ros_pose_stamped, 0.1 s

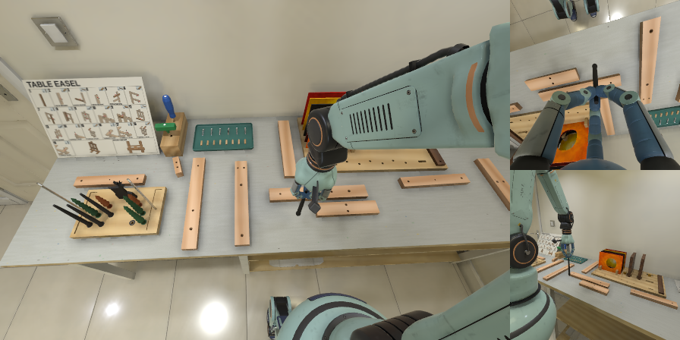R 312 88 219, 1 -1 -100, 63 78 0, 1, tips 0 -6 146, 7 4 146, -9 5 146. Base. Camera 40 213 742, 55 3 -84, 5 -100 0
pose: {position: {x: 0.3123, y: 0.0882, z: 0.2187}, orientation: {x: 0.332, y: 0.943, z: -0.001, w: 0.007}}
gripper: {position: 0.0007}
thumb: {thumb_x: 0.0000, thumb_y: -0.0061, thumb_z: 0.1455}
index: {index_x: 0.0075, index_y: 0.0040, index_z: 0.1458}
middle: {middle_x: -0.0092, middle_y: 0.0051, middle_z: 0.1458}
base: {forward: 0.0000, left: 0.0000, turn_left: 0.000}

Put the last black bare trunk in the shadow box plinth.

pose: {position: {x: 0.2938, y: 0.1426, z: 0.2187}, orientation: {x: 0.324, y: 0.946, z: 0.007, w: 0.004}}
gripper: {position: 0.0054}
thumb: {thumb_x: 0.0000, thumb_y: 0.0065, thumb_z: 0.1384}
index: {index_x: -0.0125, index_y: -0.0040, index_z: 0.1328}
middle: {middle_x: 0.0118, middle_y: -0.0049, middle_z: 0.1318}
base: {forward: 0.0000, left: 0.0001, turn_left: 0.000}
